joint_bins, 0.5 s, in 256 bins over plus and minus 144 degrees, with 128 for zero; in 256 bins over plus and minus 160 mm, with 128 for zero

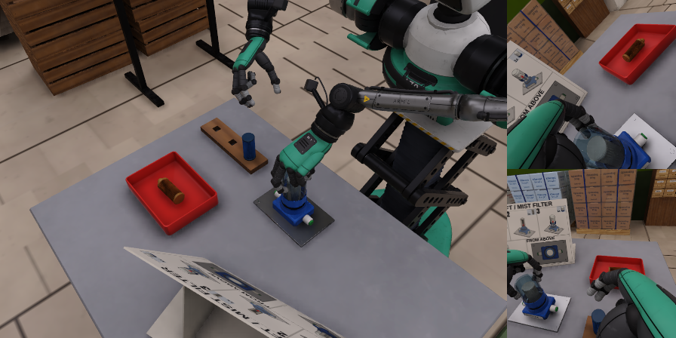R joints 89 91 -66 131 -82 47 -125, 452 -186 193, 0 64 -77, 100 0 0, 65, tips 15 7 124, 24 86 125, 6 87 125, -9 40 66, -21 39 60. L joints 134 29 -118 111 76 -59 80, 521 23 119, 1 1 -100, -99 14 0, 47, tips 14 -13 124, 24 -75 125, 7 -74 126, -10 -43 56, -22 -42 50. Torso joints 205. Base. Camera 904 468 809, -36 -57 -74, -82 57 -5

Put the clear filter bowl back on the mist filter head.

128 128 128 128 128 128 128 172 128 128 128 128 128 128 128 128 128 128 128 128 128 128 128 126 133 129 127 134 137 105 85 128 128 128 128 128 128 128 128 128 128 128 128 128 128 128 127 128 128 128
